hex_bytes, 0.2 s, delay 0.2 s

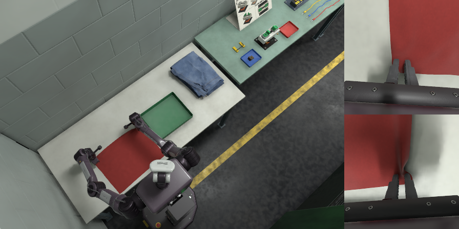R -258 2193 743, 0 100 0, -66 0 75, 11. L -567 2193 471, 0 100 0, 66 1 -75, 11. Base. Camera 2206, 1 93 36, 100 -1 0

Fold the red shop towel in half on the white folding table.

7FA7E17E7800800800F347FC8207F4800800800F20800800800
